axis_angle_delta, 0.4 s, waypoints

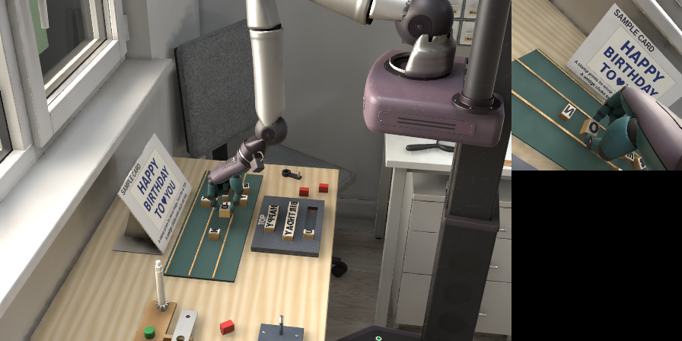R 478 67 69, 0 0 -100, 97 23 0, 11, tips 15 29 124, 15 65 125, 6 45 63, -10 42 56, -22 42 51. Base. Camera 11 1352 986, 25 -82 -51, -96 -29 0

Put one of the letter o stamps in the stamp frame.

position: -16.5 -3.0 0.6; rotation: -0.02 -0.01 -1.00 4.7; gripper: 0.0; thumb: 0.1 1.3 -0.3; index: 0.2 -1.3 -0.3; middle: 0.0 0.0 0.0; ring: 0.0 0.0 0.0; little: 0.1 -0.1 0.0
base: 0.0 0.0 0.0
